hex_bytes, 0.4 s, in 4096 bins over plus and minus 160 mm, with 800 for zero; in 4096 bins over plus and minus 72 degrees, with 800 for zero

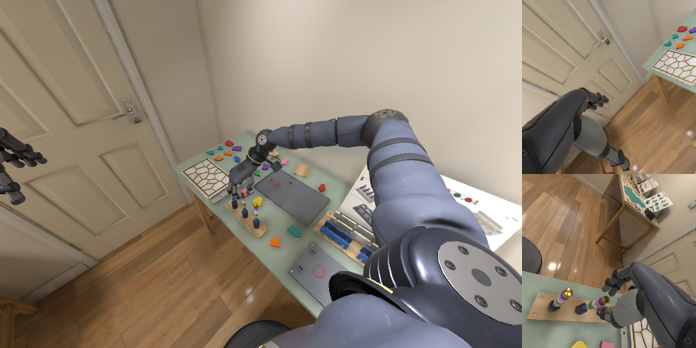R -68 506 426, 0 100 0, -90 0 -43, 24, tips 14 27 125, 24 66 126, 6 67 126, -10 41 65, -21 40 59. L -441 229 235, 0 100 0, 51 0 -86, 96, tips 15 12 123, 21 -106 124, 4 -106 125, -13 -107 122, -28 -104 102. Base. Head -31 44. Camera 669, 0 69 73, 100 0 0

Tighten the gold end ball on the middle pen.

8057FE80C800800800C7D80D8308008007DA8008007D98008007F4804800800800800800800800800800000800800800800800800800800800800800800800800800800800800800800
